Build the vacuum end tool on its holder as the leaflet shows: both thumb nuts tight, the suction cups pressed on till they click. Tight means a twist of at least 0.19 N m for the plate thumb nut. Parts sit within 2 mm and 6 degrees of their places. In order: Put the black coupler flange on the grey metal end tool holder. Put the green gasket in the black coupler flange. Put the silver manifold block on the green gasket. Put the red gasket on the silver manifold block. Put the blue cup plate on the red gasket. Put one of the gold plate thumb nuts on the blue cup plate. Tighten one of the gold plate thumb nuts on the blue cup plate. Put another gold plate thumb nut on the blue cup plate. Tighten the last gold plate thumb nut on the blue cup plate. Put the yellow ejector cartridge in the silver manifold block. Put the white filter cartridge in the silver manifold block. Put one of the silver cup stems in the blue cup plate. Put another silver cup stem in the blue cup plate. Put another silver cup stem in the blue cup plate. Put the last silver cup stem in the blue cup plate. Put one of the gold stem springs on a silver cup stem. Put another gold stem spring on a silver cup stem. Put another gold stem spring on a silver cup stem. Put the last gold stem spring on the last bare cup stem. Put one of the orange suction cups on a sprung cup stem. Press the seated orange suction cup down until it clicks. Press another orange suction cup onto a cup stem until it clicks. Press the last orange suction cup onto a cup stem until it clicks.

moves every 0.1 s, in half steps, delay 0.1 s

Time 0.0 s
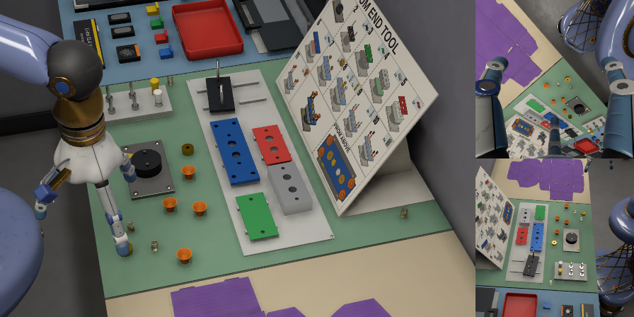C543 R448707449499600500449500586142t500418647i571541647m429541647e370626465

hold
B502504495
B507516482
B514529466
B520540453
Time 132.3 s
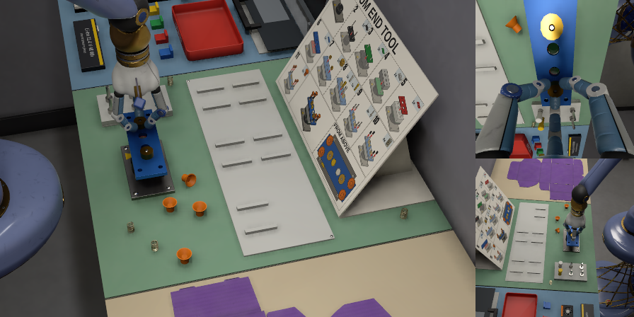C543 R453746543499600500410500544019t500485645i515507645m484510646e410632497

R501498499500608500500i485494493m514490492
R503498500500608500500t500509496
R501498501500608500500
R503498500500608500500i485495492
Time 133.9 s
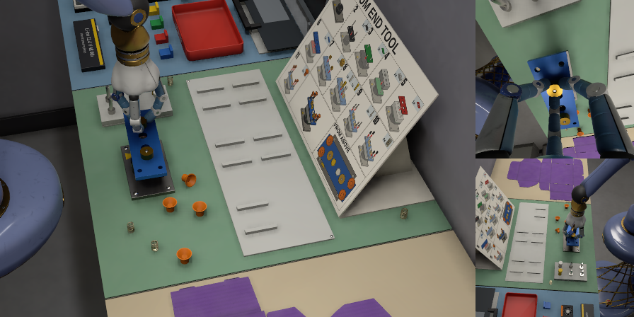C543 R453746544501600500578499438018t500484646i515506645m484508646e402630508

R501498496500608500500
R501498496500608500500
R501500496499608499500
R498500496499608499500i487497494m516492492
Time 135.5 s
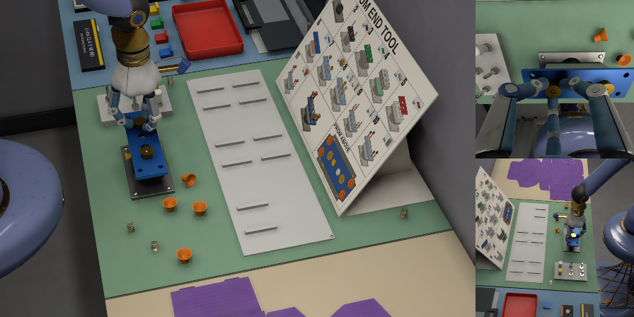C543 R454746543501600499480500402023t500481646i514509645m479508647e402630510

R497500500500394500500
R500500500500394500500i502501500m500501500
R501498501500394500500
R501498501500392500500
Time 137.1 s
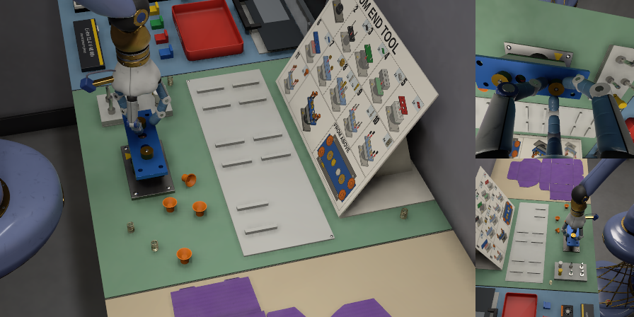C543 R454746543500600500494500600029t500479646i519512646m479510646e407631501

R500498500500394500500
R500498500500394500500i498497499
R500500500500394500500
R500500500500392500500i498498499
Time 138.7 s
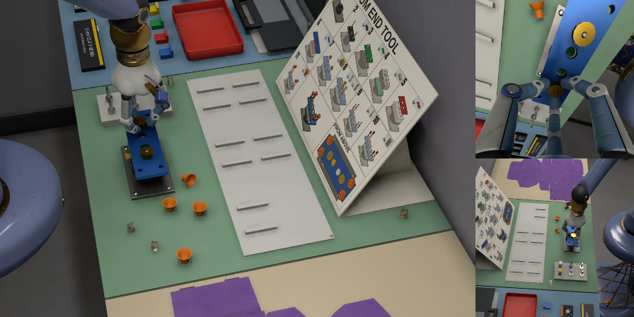C543 R453746543500600499400500491020t500484645i516509646m482509647e413633494

Rt500506497i490494494m512494494
R500498500500508500500t500504498m512495494
R500498500500546500500
R501498499500588500500i490495495
R501498499500604500500t500506498i488496495m511494495
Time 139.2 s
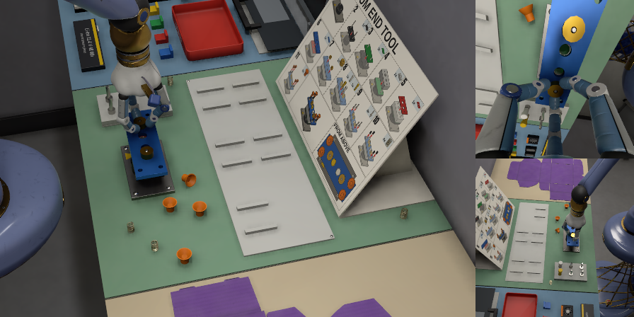C543 R453746543499600499401499516019t500484645i516507646m483510646e412633495

R501498499500608500500t500507497i486495494m512492494
R501498499500608500500t500508496i485494492m514491493
R500498500500608500500t500508496i483493491m514490492
R500498500500608500500
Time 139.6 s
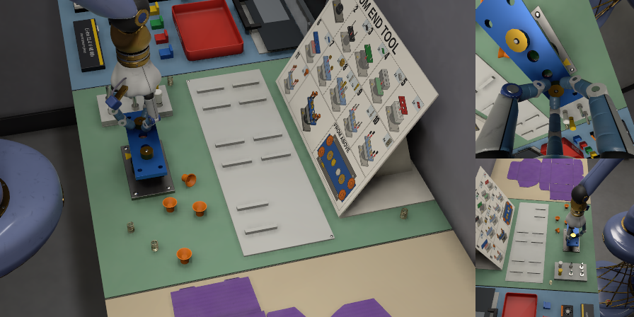C543 R453746543499600500445499584019t500485645i516508646m484509646e409631499

R501498501500608500500i483494491
R503498500499608499500
R503498500500608500500m513492493
R503498500501608499500
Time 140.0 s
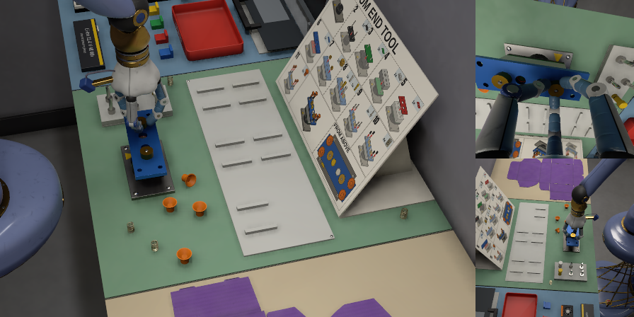C543 R453746543500600500535500594018t500484645i517507646m484508646e406631503

R503498500500610500500
R503498500500608500500
R503498500500608500500i481495491m512493493
R503498500500608500500
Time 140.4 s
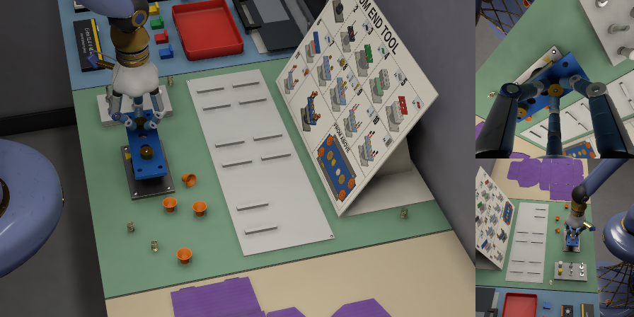C543 R453746543500600501589500546018t500484645i517507646m485508646e405630505

R504498498500608500500
R504498498499610499500
R503498497499610499500t501510495i482497492m512494494
R503498497501608499500
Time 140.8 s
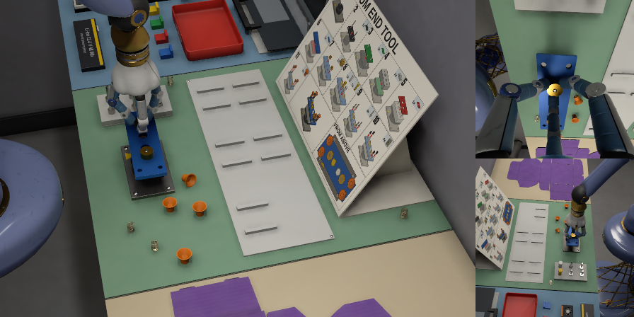C543 R453746544500600500593500464018t500483645i516507646m484507646e404630507

R503498497501608499500
R501498496500608500500
R501500496500606500500t501511495i484495492
R501500496500608500500
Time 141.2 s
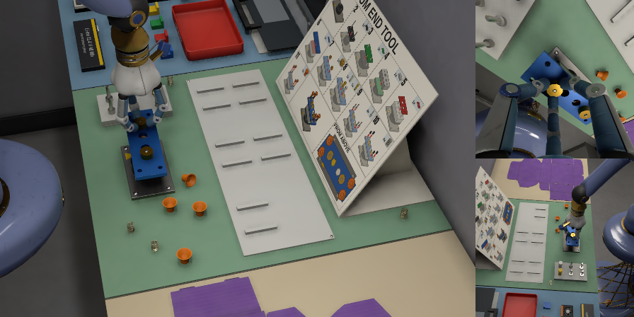C543 R453746543501600500536500407018t500483645i515508646m483506646e402630509

R501498496499608501500
R501500496497608500500t501511495i485494492m514496494
R501500496499600499500
R500498497500560500500
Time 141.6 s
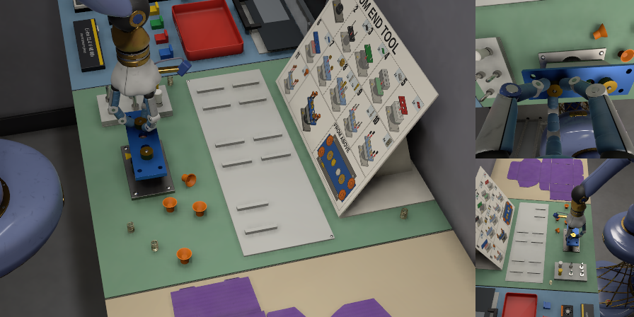C543 R453746543500600499448500415018t500483645i514508646m483507646e401630511

R500500497500520500500t501510495i486493492m515496493
hold
hold
R500500497500490500500t500508496i490494494m511497495
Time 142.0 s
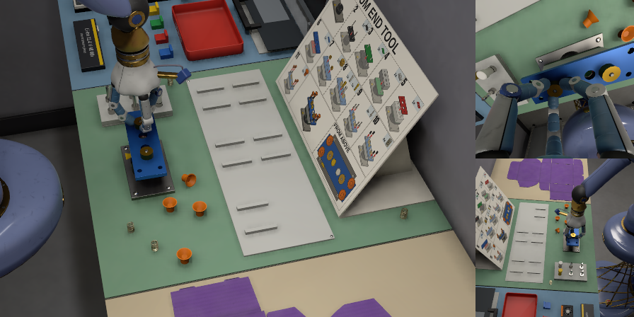C543 R453746543500600500440500420018t500484645i514508646m483507646e400630512

R500500497500474500500t500503499i496498499m504499499
R501500496497440500500t500499500i501500500m500501500
R501500496497406500500t500499500i501501500m499501500
R500500497500392500500t500499500i502501500m499502500e508500486
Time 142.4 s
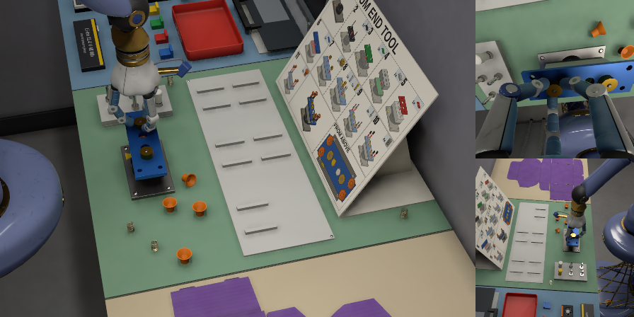C543 R453746543501600499468499405022t500482646i515509646m480506647e401630511

R499500499500390500500t500499499i503501500m500502499
R499500499500392500500t500498499i503501500m498502500
R499502499499394501500i502501500
R499500499499394501500
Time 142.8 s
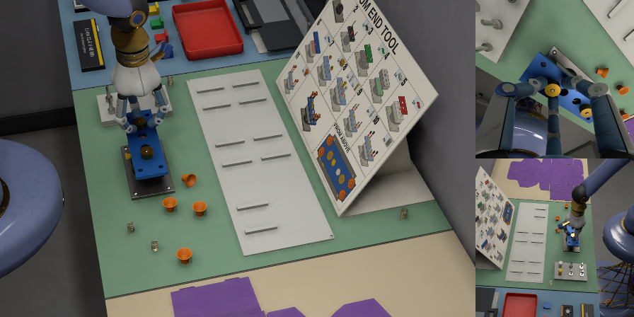C543 R453746543501600500549499413027t500478646i518510646m480509646e402630509

R500500500500394500500
R500500500500392500500
R501498499500394500500
R501498499501394501500t500501500
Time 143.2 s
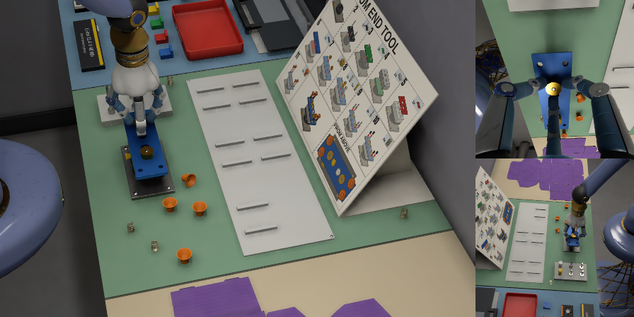C543 R454746543501600500597499477028t500478645i518510646m479509646e403630507

R500500500499394501500
R500500500499394501500
R500500500500394500500i501500500
R500500500500394500500t500499501i501501500m500501500
